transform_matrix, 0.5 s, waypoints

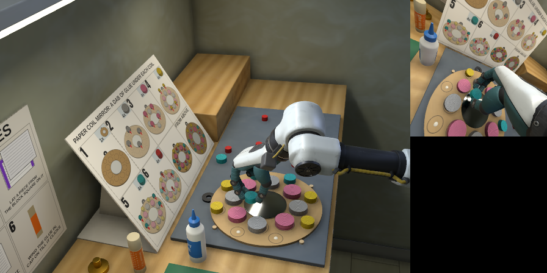R 445 -294 67, 0 0 -100, 82 -57 0, 21, tips 15 28 124, 24 64 125, 6 65 125, -10 43 56, -22 42 50. Base. Camera 500 450 684, 4 -85 -53, -100 0 -7
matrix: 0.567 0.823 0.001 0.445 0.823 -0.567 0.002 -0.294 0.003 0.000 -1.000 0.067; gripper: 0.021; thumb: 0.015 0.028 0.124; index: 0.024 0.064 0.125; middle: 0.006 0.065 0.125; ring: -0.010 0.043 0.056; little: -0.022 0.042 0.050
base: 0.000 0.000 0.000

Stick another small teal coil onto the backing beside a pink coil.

matrix: 0.568 0.823 0.000 0.446 0.823 -0.568 0.002 -0.294 0.002 -0.001 -1.000 0.066; gripper: 0.006; thumb: 0.016 0.039 0.121; index: 0.023 0.059 0.124; middle: 0.006 0.059 0.123; ring: -0.010 0.044 0.056; little: -0.021 0.042 0.050
base: 0.000 0.000 0.127
